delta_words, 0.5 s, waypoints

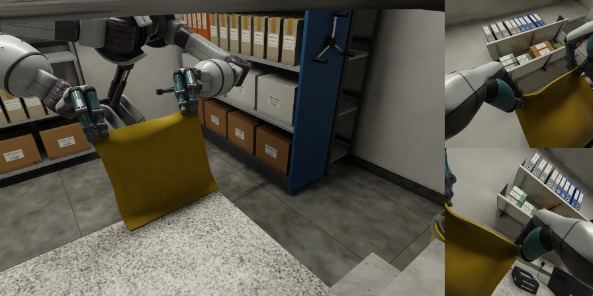R -277 267 558, 48 52 -70, 30 -85 -43, 0, tips 21 46 154, 31 64 155, 4 66 156. L -96 265 684, 15 47 -87, -9 88 47, 0, tips 22 -46 155, 32 -63 155, 6 -66 156. Camera 1339, -2 48 87, 100 3 0

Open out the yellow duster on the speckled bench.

R right 4 up 27 away 6 tipaway 0t504532487i497476490m502487493 L right 5 up 27 away 6t503464485i496523490m500514493
